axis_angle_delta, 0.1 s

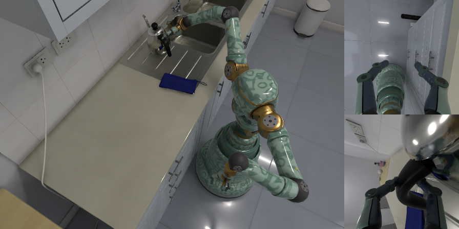R 352 -502 1007, 91 28 -29, -14 -46 -88, 12, tips 0 -7 94, 0 16 96. L 358 329 952, 32 11 -94, 68 -72 15, 38, tips 0 25 96, 0 -24 97. Camera 602 538 1869, -15 -53 -84, -96 28 0

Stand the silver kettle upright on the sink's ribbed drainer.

right position: -0.4 0.1 -0.9; rotation: 0.05 -1.00 0.00 3.1; gripper: 0.0; thumb: 0.0 2.3 -1.6; index: 0.0 -3.9 -5.3
left position: 0.0 0.0 0.0; rotation: -1.00 -0.08 0.02 0.1; index: 0.0 -0.1 -0.1
